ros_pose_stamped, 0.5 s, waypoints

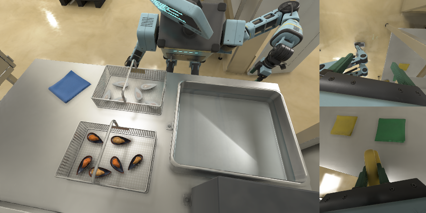R 492 -375 423, 52 25 -82, 42 -91 0, 26. L 265 418 790, -4 -21 -98, 98 -19 1, 110. Camera 987 -37 1514, -52 -9 -85, -15 99 -1
right_pose: {position: {x: 0.4922, y: -0.3750, z: 0.4225}, orientation: {x: -0.931, y: -0.204, z: -0.296, w: 0.067}}
right_gripper: {position: 0.0255}
left_pose: {position: {x: 0.2648, y: 0.4185, z: 0.7902}, orientation: {x: 0.767, y: 0.633, z: -0.082, w: 0.071}}
left_gripper: {position: 0.1100}

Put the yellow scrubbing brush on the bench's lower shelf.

right_pose: {position: {x: 0.5395, y: -0.3524, z: 0.3797}, orientation: {x: -0.926, y: -0.224, z: -0.294, w: 0.073}}
right_gripper: {position: 0.0000}
left_pose: {position: {x: 0.2649, y: 0.4186, z: 0.7900}, orientation: {x: 0.766, y: 0.633, z: -0.082, w: 0.071}}
